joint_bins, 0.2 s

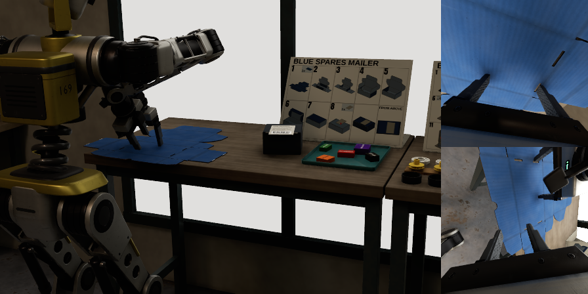R joints 93 10 -118 134 45 -91 42, 323 -33 75, 57 0 -82, 82 0 57, 50. L joints 82 21 -105 90 66 -68 -104, 496 59 17, 27 0 -96, 0 100 0, 100. Torso joints 379. Base. Camera -1204 -1031 541, 87 41 -27, 42 -91 -3

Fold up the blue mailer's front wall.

120 119 120 124 115 121 137 116 128 136 127 137 126 128 130 232 128 128 128 128
